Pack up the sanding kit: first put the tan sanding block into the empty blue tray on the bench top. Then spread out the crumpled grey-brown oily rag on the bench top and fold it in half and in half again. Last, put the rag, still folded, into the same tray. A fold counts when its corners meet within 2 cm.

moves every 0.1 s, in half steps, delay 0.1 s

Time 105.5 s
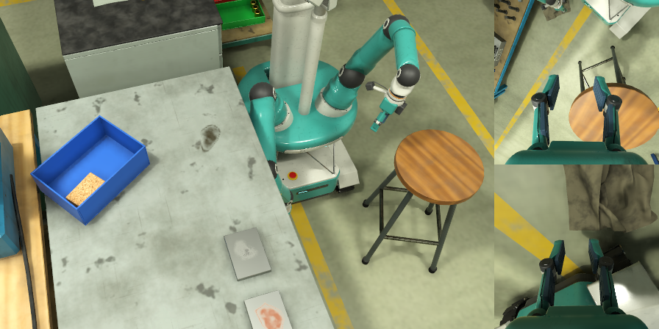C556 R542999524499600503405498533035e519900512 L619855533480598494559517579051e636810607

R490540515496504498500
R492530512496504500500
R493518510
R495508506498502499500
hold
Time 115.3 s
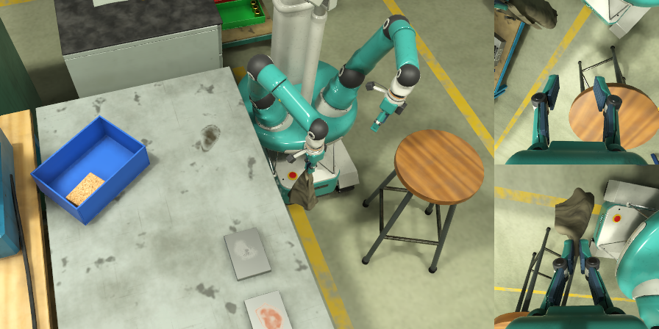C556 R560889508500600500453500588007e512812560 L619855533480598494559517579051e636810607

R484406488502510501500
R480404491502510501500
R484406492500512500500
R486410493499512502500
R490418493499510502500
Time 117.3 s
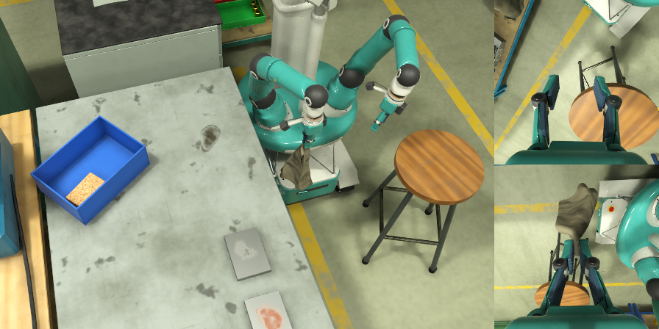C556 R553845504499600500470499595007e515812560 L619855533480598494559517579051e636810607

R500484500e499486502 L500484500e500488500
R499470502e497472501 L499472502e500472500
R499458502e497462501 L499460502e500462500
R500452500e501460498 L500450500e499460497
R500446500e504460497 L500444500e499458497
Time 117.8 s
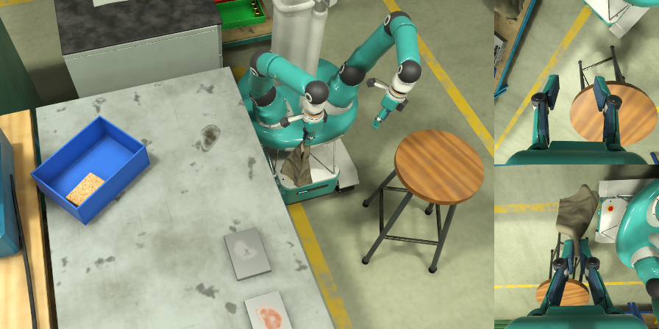C556 R552838504499600500470500595007e515805560 L619848533480598494559517579051e636802607

R500450500e501460498 L500450500e498460499
R501456503e499460502 L499456502e500460500
R499458502e499460502 L500458500e500460500
R500456500e499460502 L500458500e500460500
R500456500e500460500 L499458502e500460500
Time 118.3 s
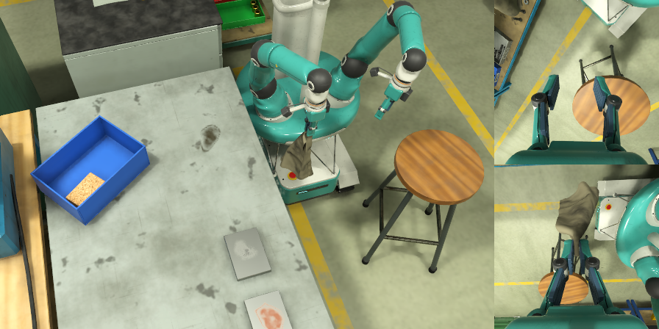C556 R552826504499600500470500595007e516793560 L619835533480598494559517579051e636791607

R500456500e500460500 L499456502e500460500
R499456502e497460501 L499456502e500460500
R499456502e499460502 L500456500e500460500
R500458500e497460501 L502460501e500460500
R500458500e497458501 L502458501e500460500
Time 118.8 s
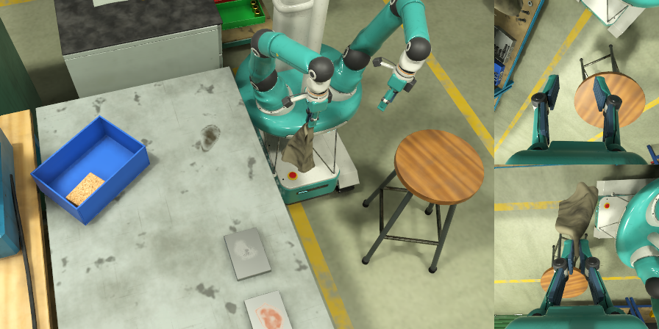C556 R552816504499600500470499595007e516784560 L619825533480598494559517579051e636782607

R500456500e497458501 L499456502e500458500
R499460502e496458503 L499460502e500458500
R499470502e494460504 L500470500e502460501
R500482500e495476502 L500482500e500476500
hold
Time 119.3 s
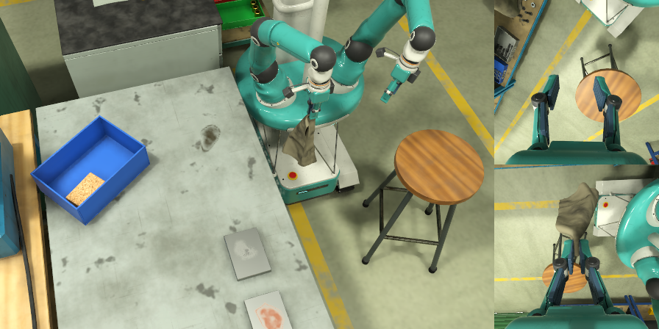C556 R552806504499600500470499595007e515773560 L619815533480598494559517579051e636770607

hold
hold
hold
hold
hold
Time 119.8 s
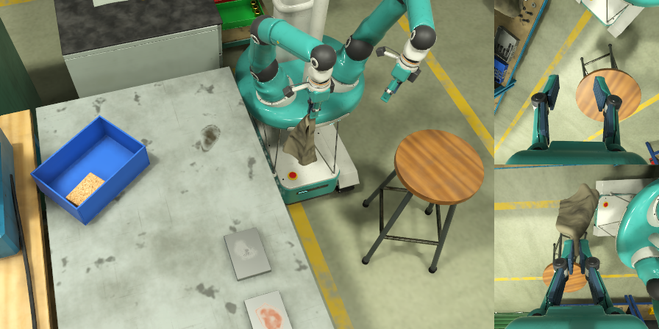C556 R552806504499600500470500595007e515772560 L619815533480598494559517579051e636770607

hold
hold
hold
hold
hold
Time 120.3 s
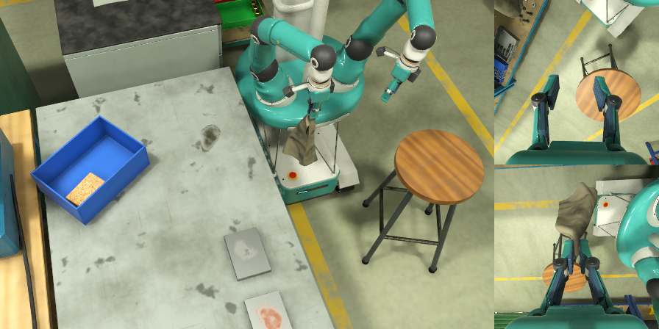C556 R553805504499600500470500595007e515772560 L619815533480598494559517579051e636770607

hold
hold
hold
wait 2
L495498497501496507500
L488500492504494515503
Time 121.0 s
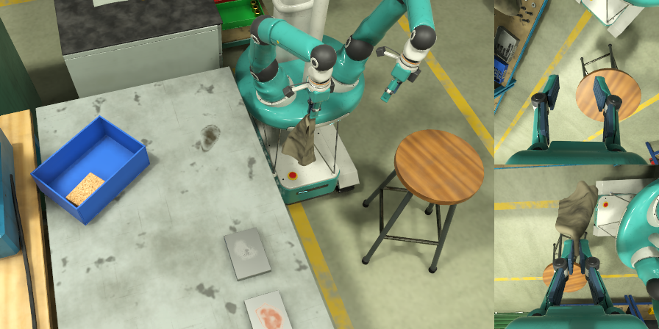C556 R553805504499600500470500595007e515772560 L619815533480598494559517579051e636770607

L485502490508490521500
L480506491509488527505
L480506491509486528500
L480504491508486530503
L478504490506488529500
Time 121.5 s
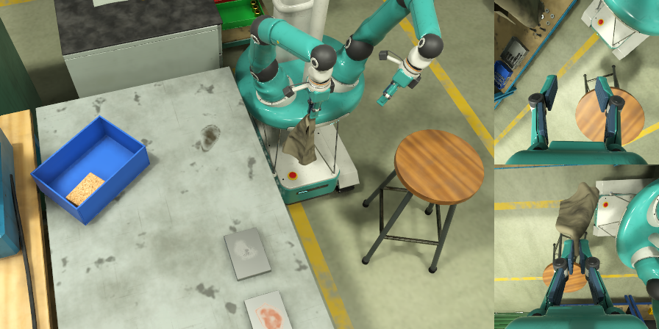C556 R553805504499600500470499595007e515772560 L615817530460592497547523585056e638771603

L478506490507488528500
L479506488509486528500
L480504486508486530505
L481504489508486530500
L483506490509486528503
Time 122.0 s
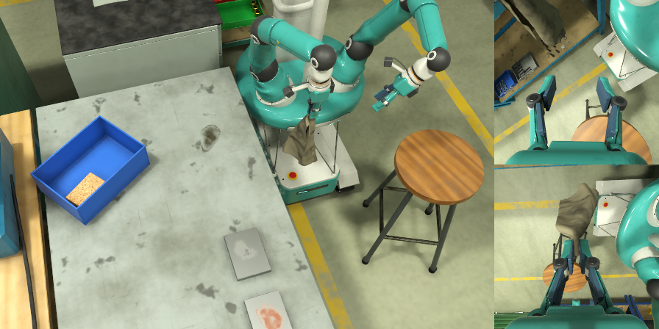C556 R553805504499600500470499595007e515772560 L609819526437577497529527592063e641773600

L481506489509488528500
L479506488508488530500
L479506488509486528500
L479506488507486528504
L479504488507486528500
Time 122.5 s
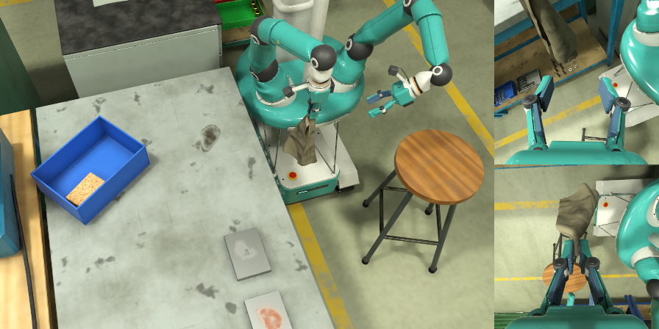C556 R553805504499600500470499595007e515772560 L604822523418557493509525597066e643775598

L480504486508488530503
L480504486508488530500
L479504488509486528500
L481502489509486528500
L484502488507488528505
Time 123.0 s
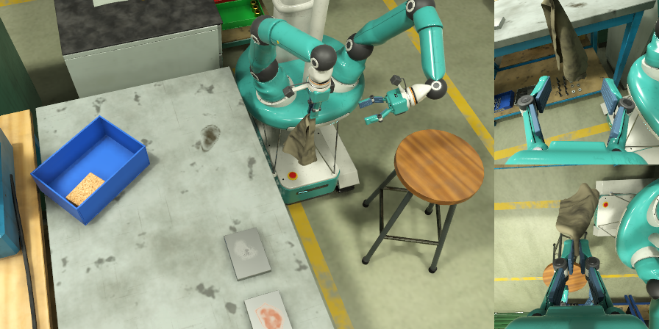C556 R553805504499600500470499595007e515772560 L598824519407533485490517598073e646777594

L484502488509488528500
L482502487509486528500
L485504489506486525500
L490504489505490522500
L491502491505492518500
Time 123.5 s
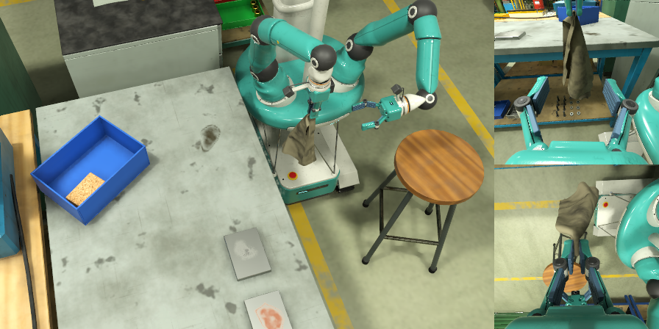C556 R552805504499600500470499595007e515772560 L593825515404510475475506597078e647780590

L492500494505494513505
hold
hold
hold
L500496500500500500497
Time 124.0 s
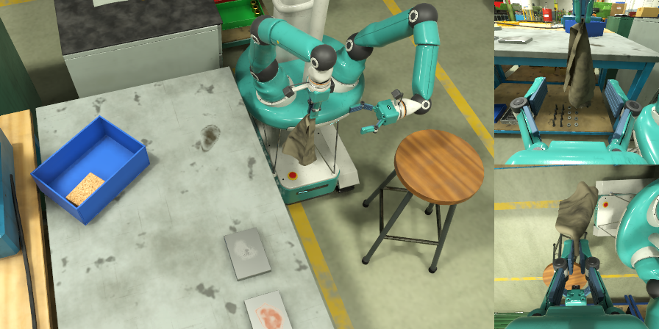C556 R553805504499600500470499595007e515772560 L592826513404501471471500596083e648782588

hold
hold
hold
hold
hold
hold
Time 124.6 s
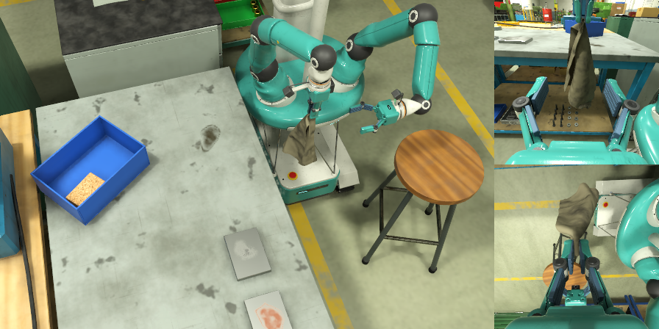C556 R553805504499600500470499595007e515772560 L592826513404501471471500596080e648782588

hold
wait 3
L498514495497502505495
L500534487497506512487
L500550476497510516500
L498558472497510521478
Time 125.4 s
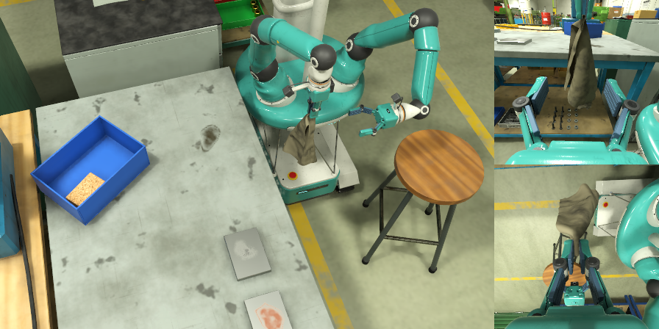C556 R552805504499600500470500595007e515772560 L592830512404496473473500596080e649785582

L491560473496512522500
L485558475496512522485
L476554475496512522500
L470552475496512522489
L466552475496510522500
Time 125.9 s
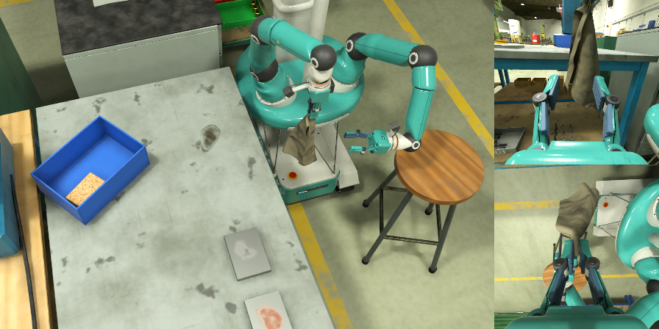C556 R553805504499600500470500595007e515772560 L589847504404476485485499599049e649807561

L463550476497508521491
L454544476498508519500
L449538476499506517494
L449530478499506515500
L453520482501504512500
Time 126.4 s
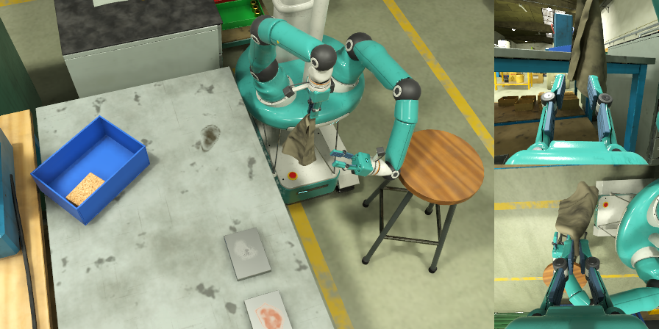C556 R553805504499600500470500595007e515772560 L577861497410457494494500600030e639831546

L461512488500502509500
L473506492499500506500
L485502495
L496498500500500500503
L499496502500500500503
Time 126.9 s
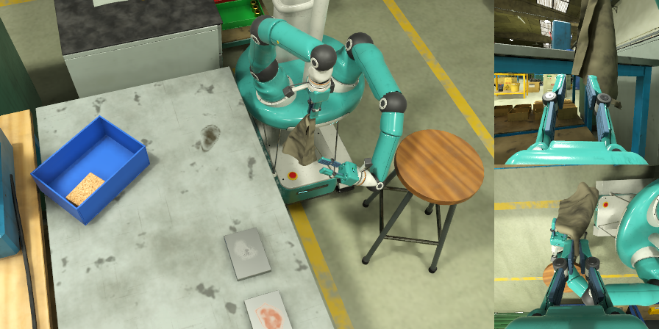C556 R553805504499600500470499595007e515772560 L568865493413450497496500600030e630840542

L499496502500500500503
L499496502500500500496
hold
hold
hold
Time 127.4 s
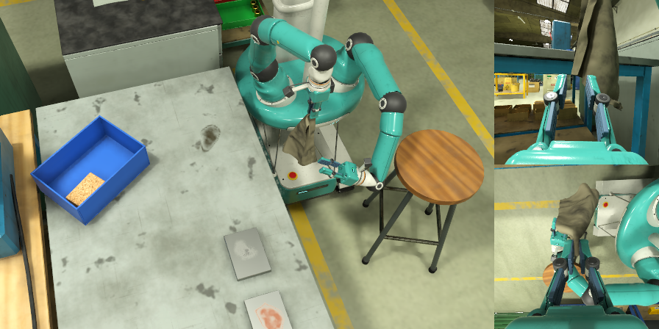C556 R553805504499600500470499595007e515772560 L568865493413450497496500600028e630840542

L499496502496496498500
L496494503492494498500
L493492501487490498500
L491490500486488498496
L490490502486488498500
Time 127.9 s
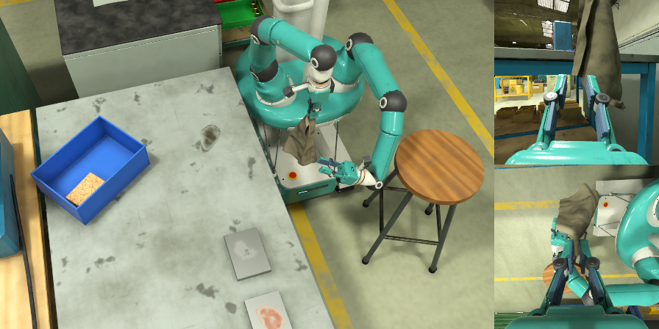C556 R553805504499600500470499595007e515772560 L567865494413451496492506599028e630839542

L490490502486486498494
L490490502486486498500
L490488502484488497500
L491490500486490498500
L494492499487490498500
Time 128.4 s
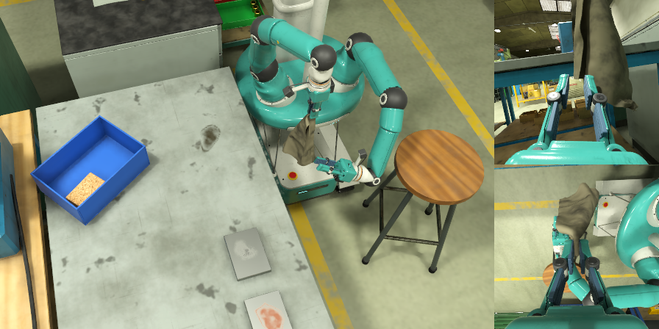C556 R553805504499600500470499595007e515772560 L565863494412452492480520596022e629835543

L496492500490492498500
L495492502494494499503
hold
hold
L502496501498500499497
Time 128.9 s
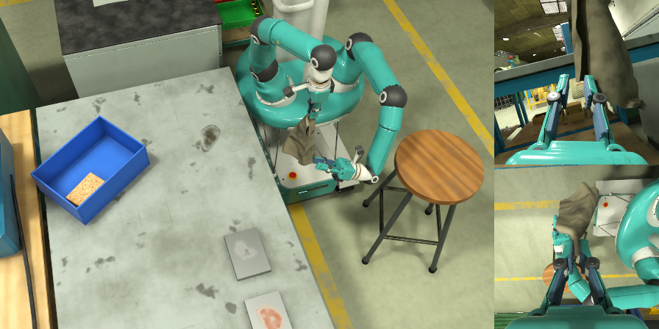C556 R553805504499600500470499595007e515772560 L563862494413453490474528592023e628833543

hold
L500498500500500500500
L499498502
L499496502
hold
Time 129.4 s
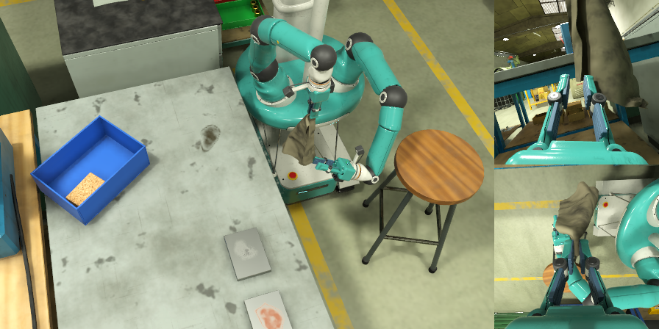C556 R553805504499600500470499595007e515772560 L563862494412453490474528592020e629833543

hold
hold
L497494501
L494492499
L489492499
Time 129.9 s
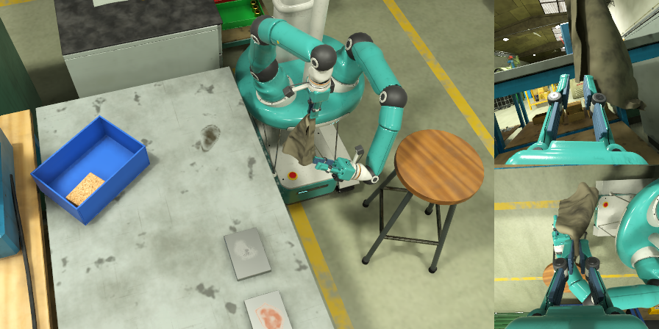C556 R553805504499600500470499595007e515772560 L563861494412453490474528592020e628833543

L487492500
L487490500
L487488498
L487488498
L487490498
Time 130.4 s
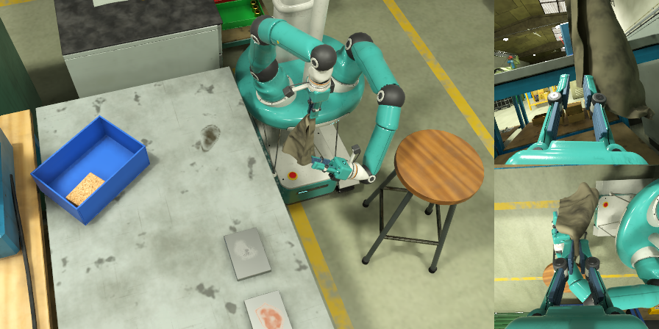C556 R553805504499600500470499595007e515772560 L560860493412453490474528592020e626832543

L491492500
L493494501
hold
hold
hold
L498496504500500500495
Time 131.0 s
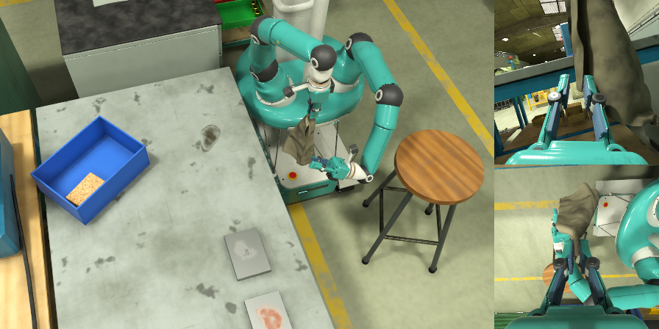C556 R553805504499600500470499595007e515772560 L558859493412453490474528592020e625831543

L497496505500500500489
L497496505
L496496505500500500493
hold
L498498504
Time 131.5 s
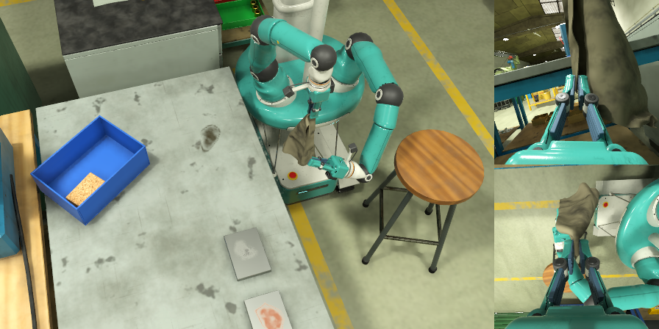C556 R553805504499600500470499595007e515772560 L557859494413453490474528592004e624830543

L499498502500500500495
hold
L499496502
hold
hold
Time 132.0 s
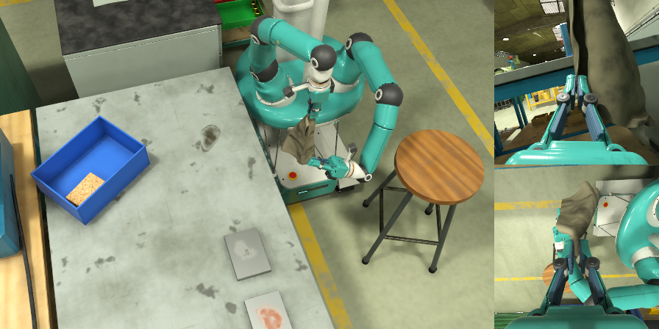C556 R553805504499600500470499595007e515772560 L557859494413453490474528592002e624830543

hold
hold
hold
hold
hold
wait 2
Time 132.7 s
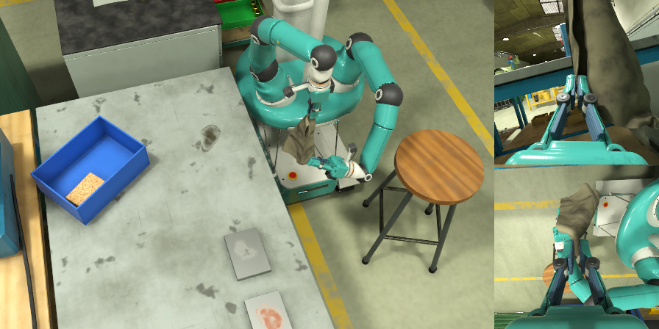C556 R553805504499600500470499595007e515772560 L557859494413453490474528592002e624830543

hold
hold
hold
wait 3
R499490502499506497500 L511488505501500498500
R498482504498512495500 L523478509504498497500
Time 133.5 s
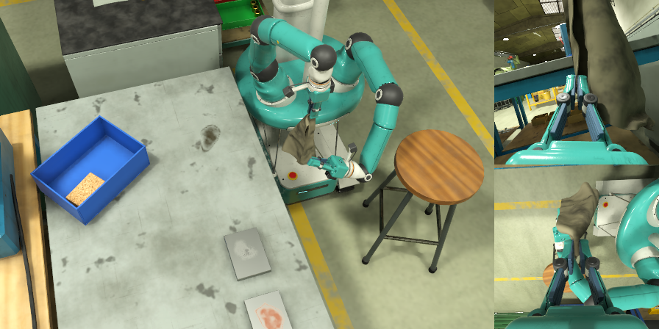C556 R553805504499600500470499595007e515772560 L557859494413453490474528592002e624830543

R496474505499516493500 L530468512504498495500
R494472504497520492500 L534460516505498494500
R492470503497524492500 L538452518505496494500
R492466503498526490500 L540446519508496493500
R490466502498526490500 L538446518508498493500
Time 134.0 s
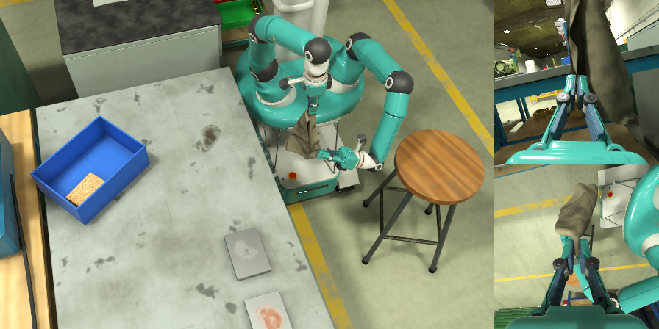C556 R551800505506600498487503599007e513771561 L565850498411457485472525593002e632818548

R488468503497526492500 L533448518507498494500
R485468504495526491500 L529448518507496494500
R485468504496526489500 L526446519508496493500
R485470504498526490500 L525444518506496492500
R486470502498526490500 L524444516506496492500
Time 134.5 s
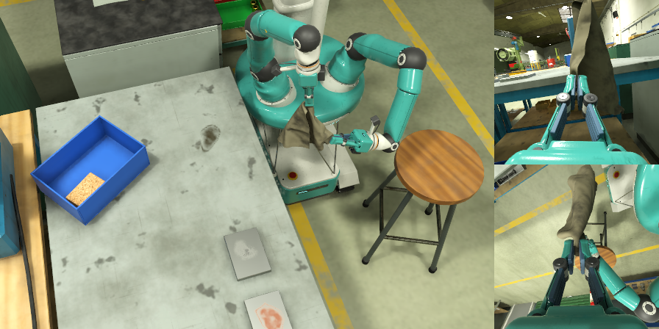C556 R548791505514599493513505599007e510771564 L574836503409465478470519594002e640802560

R486470502496526489500 L522440515507498494500
R484472501495526491500 L516436517507498494500
R484472501497526492500 L511438519508496493500
R484472501497526492500 L508442520508496493500
R483474503494526493500 L507444517507500494500
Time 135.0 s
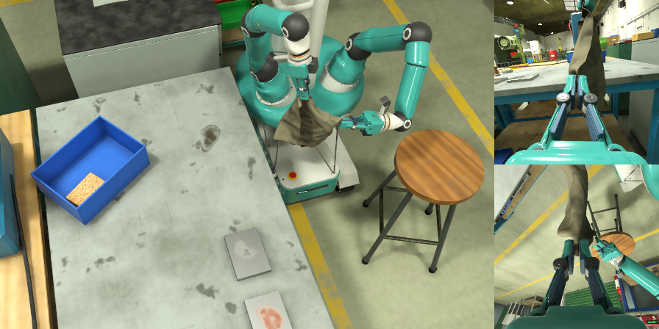C556 R544784505520597486538506592007e507770566 L579821507408473473468515594002e642787575

R481476502492526494500 L506444516505502494500
R480476504491526496500 L502440514506502492500
R480474506491526496500 L497436516508504493500
R478472505489526495500 L494434517507504494500
R478474505489526495500 L492432516505502494500
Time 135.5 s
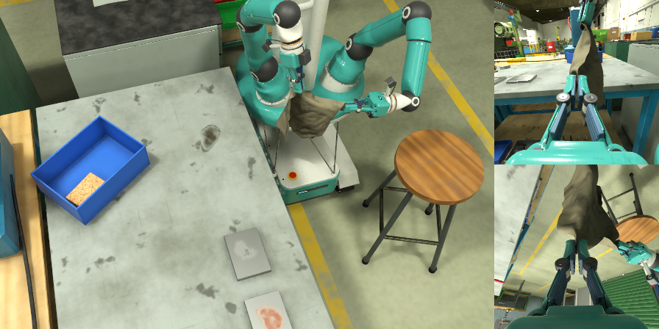C556 R538778506521594474560509579003e503769571 L580805511406481473470510595002e641778588

R477474507491524496500 L488432516506502492500
R475474506491526496500 L483432516506502492500
R473476505491526496500 L478436514507502494500
R471478504491526496500 L475440510507504494500
R469480505491526496500 L473444509505504494500
